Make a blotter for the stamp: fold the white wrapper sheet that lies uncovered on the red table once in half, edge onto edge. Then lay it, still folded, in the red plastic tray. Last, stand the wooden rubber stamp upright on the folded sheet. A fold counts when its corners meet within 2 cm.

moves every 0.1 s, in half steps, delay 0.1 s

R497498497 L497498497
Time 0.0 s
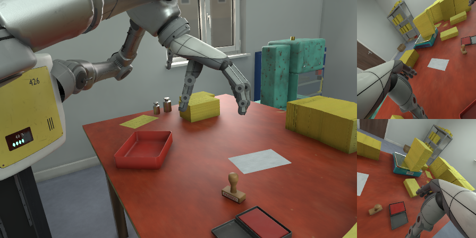C519 R514537379500600500596500471104t509490633i525612635m507613635r489613631e450497309 L500534511500600500404500529104t509510633i525388635m506387635r489387631e423536565

L498498499
L501502498499498502500
R497498500 L508506497496496502500e511506496
L517514496493494502500e515514495
L524522494492490503500e519516493
L529528491490488505500e524518491
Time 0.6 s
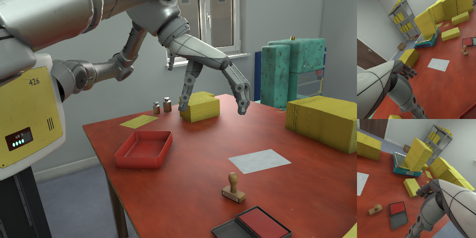C519 R514537379500600500596500471104t509490633i525612635m507613635r489613631e450497309 L503536511498600497404499527104t509510633i525388635m506387635r489387631e424538565

L536534486489486506500e528520490
L543542482488484508500e537524485
L549548477488482508500e543528482
L555552471488482508500e544530480
L557558462489482509500e551528475
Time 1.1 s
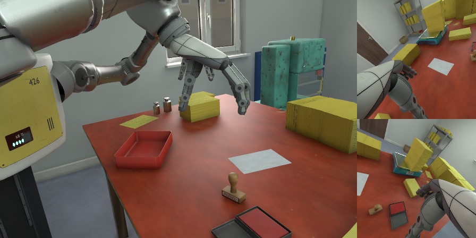C519 R514537379500600500596500471104t509490633i525612635m507613635r489613631e450497309 L514547506491599486401493513104t509510633i525388635m506387635r489387631e433544561

L559562454491480508500e553528472
L560564446493480508500e562526466
L560568438495482509500e565524462
L559566432496482507500e565520459
L558564428499482504500e565516456
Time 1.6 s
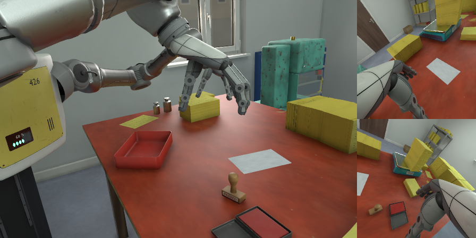C519 R514537379500600500596500471104t509490633i525612635m507613635r489613631e450497309 L530565493484596477401483497104t509510633i525388635m506387635r489387631e448550553

L555562425503484503500e565512453
L550560424506486500500e565504450
L546554426508486497500e562496450
L541548429510488495500e560492449
L537542434512490492500e558488449
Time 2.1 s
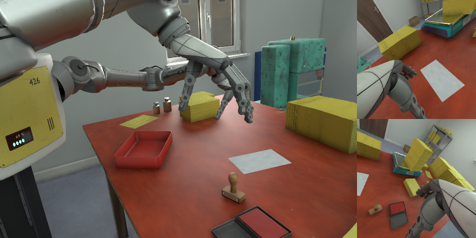C519 R514537379500600500596500471104t509490633i525612635m507613635r489613631e450497309 L545582474484596478404480482104t509510633i525388635m506387635r489387631e466551541

L534536440514490491500e553482451
L532528448514492491500e546482453
L528522456512494489500e541480456
L526516461512494486500e537476461
L522512469512496486500e532480464
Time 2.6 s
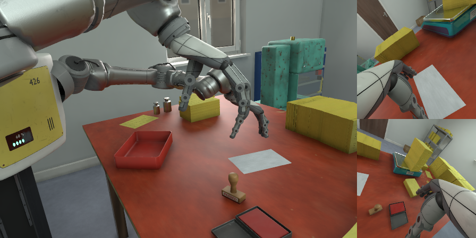C519 R514537379500600500596500471104t509490633i525612635m507613635r489613631e450497309 L556592459491599489405489472104t509510633i525388635m506387635r489387631e479545529

L518506476511498488500e527486466
L514504481508498491500e521484473
L510502485507498492500e517486478
L506500490505500494500e512492484
L502498494e508500488
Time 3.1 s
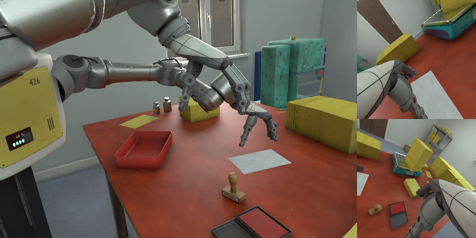C519 R514537379500600500596500471104t509490633i525612635m507613635r489613631e450497309 L561594454501600498405500469104t509510633i525388635m506387635r489387631e485540521

Le504498495
hold
L498496499
hold
hold
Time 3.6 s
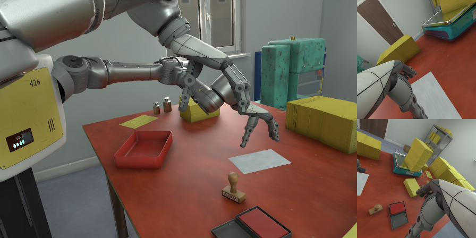C519 R514537379500600500596500471104t509490633i525612635m507613635r489613631e450497310 L562595453502600499405502469104t509510633i525388635m506387635r489387631e486539521

hold
hold
L496496499
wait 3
L497516497
L497536497
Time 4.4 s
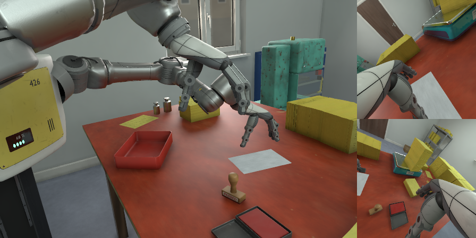C519 R514537379500600500596500471104t509490633i525612635m507613635r489613631e450497310 L562595453502600499405502469104t509510633i525388635m506387635r489387631e486539521

L498546499500498497500
L498546499
L498540499
L498534499
L497526500
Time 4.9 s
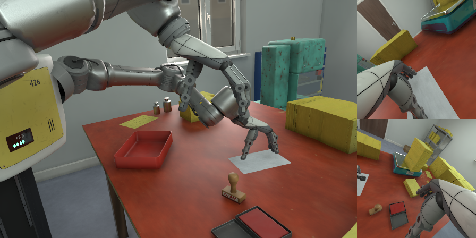C519 R514537379500600500596500471104t509490633i525612635m507613635r489613631e450497310 L562607453503600499405502469104t509510633i525388635m506387635r489387631e485546519

L496518499
L497508497
hold
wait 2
L497498500
hold
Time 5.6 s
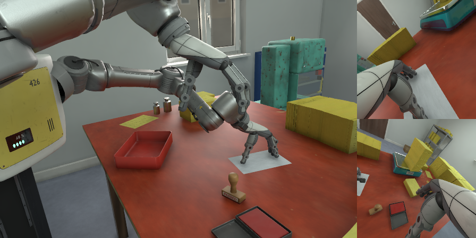C519 R514537379500600500596500471104t509490633i525612635m507613635r489613631e450497310 L562610453503600499405502469104t509510633i525388635m506387635r489387631e485548519

hold
L497498497
hold
Lt501493501i501497499m500508500r500506500
Lt502489502i502503501m500515501r500514502
Lt502487501m500515500r500514502
Lt503484500m500514499r500513501
Lt502485500i500502501m500514499r500509500
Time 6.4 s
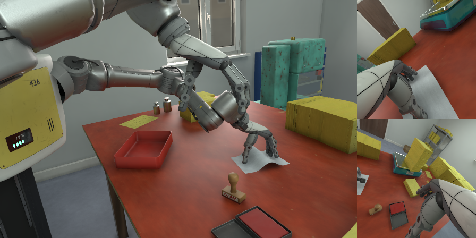C519 R514537379500600500596500471104t509490633i525612635m507613635r489613631e450497310 L562610453503600499405502469091t510502634i527389635m506401636r489399633e485548519

Lt504479498m500509500r500506499
Lt504476497i499500500m500503500r500504499
Lt504477496i500497499r500503499
Lt502487498i500497499
Lt499507502m500497501
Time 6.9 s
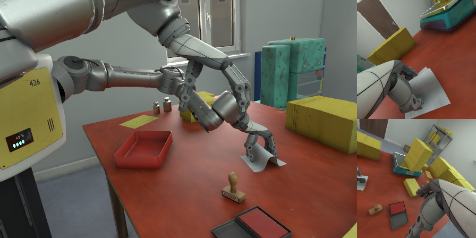C519 R514537379500600500596500471104t509490633i525612635m507613635r489613631e450497310 L562610453503600499405502469054t515473631i526392636m506413635r489410632e485548519

Lt497515503m500495502
Lt497515503m501494502
Lt497519501
Lt496522500m500499500
Lt497521499m500503499
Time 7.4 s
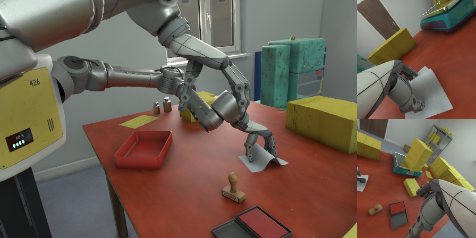C519 R514537379500600500596500471104t509490633i525612635m507613635r489613631e450497310 L562609453503600499405503469068t513484634i526392636m507408637r489411632e485548519

Lm499505498
Lt501496500m499508498
Lt502486501m499508498
Lt503478501m500501500
Lt504473500m500497501
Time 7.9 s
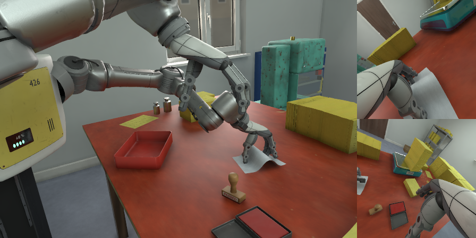C519 R514537379500600500596500471104t509490633i525612635m507613635r489613631e450497310 L562610453503600499405502469079t510499633i526392636m506416634r489411632e485548519

Lt505472498m500496501
Lt504477497
Lt502491498
Lt498512501
Lt497520502m501498501
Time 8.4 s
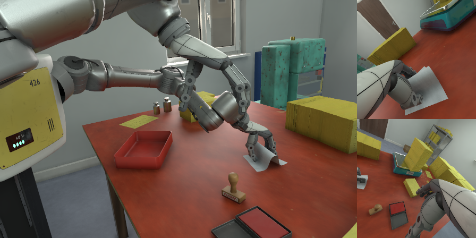C519 R514537379500600500596500471104t509490633i525612635m507613635r489613631e450497310 L562610453503600499405502469047t516466632i526392636m506413634r489411632e485548519

Lt496526501
Lt496526501
Lt496522500
hold
Lt500502500
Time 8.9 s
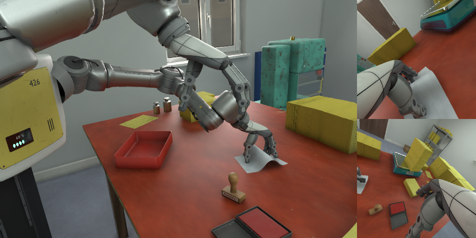C519 R514537379500600500596500471104t509490633i525612635m507613635r489613631e450497310 L562610453503600499405502469081t511498634i526392636m507411635r489411632e485548519

Lt500499500m499501500
Lt500498500
Lt500501500i499501499m500483500r500483500
Lt499504500i499500499m500475499r500483499
Lt499508499i499495498m500472497r500482499
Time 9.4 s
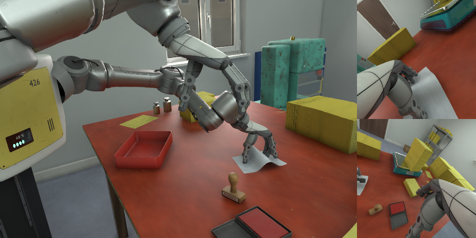C519 R514537379500600500596500471104t509490633i525612635m507613635r489613631e450497310 L562610453503600499405503469086t510503633i526393636m506408635r489406632e485548519

Lt499508498m500483498r500490499
Lt499506498m500498501r500494500
Lm500505502
Lt500501500i500494498m500506501
Lt500498501i500493498
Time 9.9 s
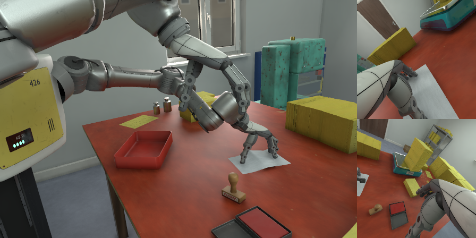C519 R514537379500600500596500471104t509490633i525612635m507613635r489613631e450497310 L562610453503600499405502469104t508512632i525393636m506384635r489387631e485548519

Li500495498
hold
Lt500498501
L498490499t500498501
L498484499t500498501i500500501
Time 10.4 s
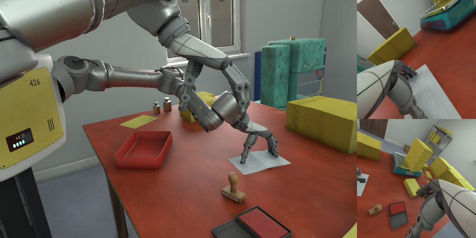C519 R514537379500600500596500471104t509490633i525612635m507613635r489613631e450497310 L562610453503600499405502469104t509512632i525387634m506387635r489387631e485548519

L494482495
L489484491500498500500
L492490493t500501500
L495496496500498500500
hold
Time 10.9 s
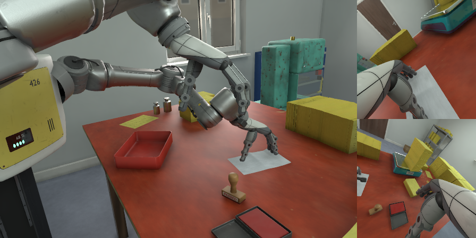C519 R514537379500600500596500471104t509490633i525612635m507613635r489613631e450497310 L561607452503600499405502468104t509510633i525387635m506387635r489387631e486547519

hold
L499504502
L499512502
L500514500e504506490
L498510499e504500493
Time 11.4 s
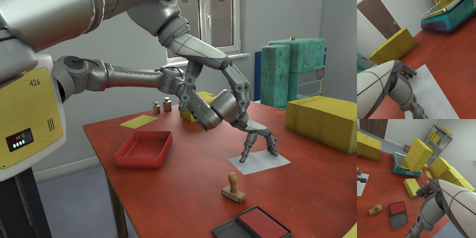C519 R514537379500600500596500471104t509490633i525612635m507613635r489613631e450497310 L561609452503600499406502467104t509510633i525387635m506387635r489387631e485548519

Le504502493
L497500500
hold
hold
Lt500499500
Li501501500m500507500r500506500
